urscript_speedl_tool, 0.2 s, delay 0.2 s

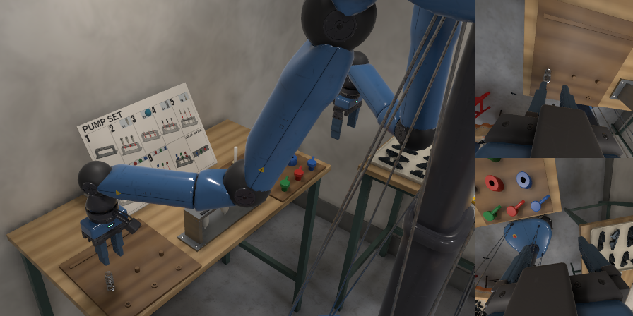R 364 728 1282, 0 100 0, 65 0 76, 94. L -280 794 773, 0 100 1, 66 -1 75, 30. Base. Camera 1710, 1 55 83, 100 -2 0

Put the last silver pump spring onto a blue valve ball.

speedl(in_tool([0.000, 0.000, 0.000, 0.00, 0.00, 0.00]), a=5) # right
rq_move(0) # right
speedl(in_tool([0.001, -0.003, 0.093, 0.00, 0.00, 0.00]), a=5) # left
rq_move(175) # left
set_base([0.000, 0.000, 0.00])
